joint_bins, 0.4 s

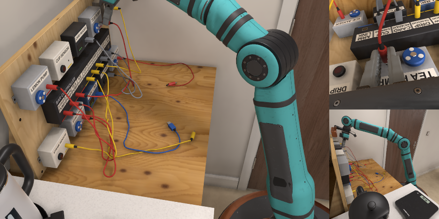R joints 53 17 62 10 85 -32, 574 -625 279, 30 -12 -95, 36 93 0, 12. Camera 555 428 738, -13 -75 -65, -98 18 -1

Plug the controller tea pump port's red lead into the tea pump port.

127 129 126 128 129 129 0
